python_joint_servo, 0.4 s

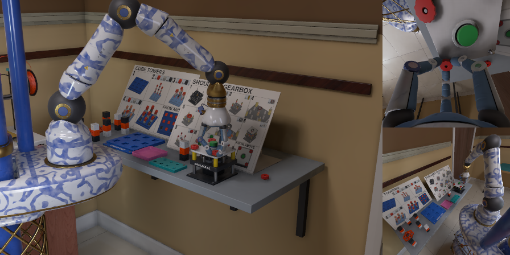R joints 21 27 1 102 -1 50 3, 490 -165 109, 0 -1 -100, 92 -40 0, 21, tips 0 -19 146, 16 9 146, -16 9 146. Torso joints 498. Base. Camera -137 -1352 583, 40 87 -28, 91 -41 0
arm.servo_j([0.373, 0.480, 0.011, 1.788, -0.013, 0.870, 0.059])
arm.gripper.move(0.021)
arm.move_thumb(0.000, -0.019, 0.146)
arm.move_index(0.016, 0.009, 0.146)
arm.move_middle(-0.016, 0.009, 0.146)
torso.move(0.498)
base.move(0.000, 0.000, 0.000)

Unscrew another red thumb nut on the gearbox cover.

arm.servo_j([0.526, 0.489, 0.206, 1.782, -0.126, 0.885, -0.738])
arm.gripper.move(0.007)
arm.move_thumb(0.000, -0.007, 0.141)
arm.move_index(0.003, 0.001, 0.139)
arm.move_middle(-0.002, 0.002, 0.139)
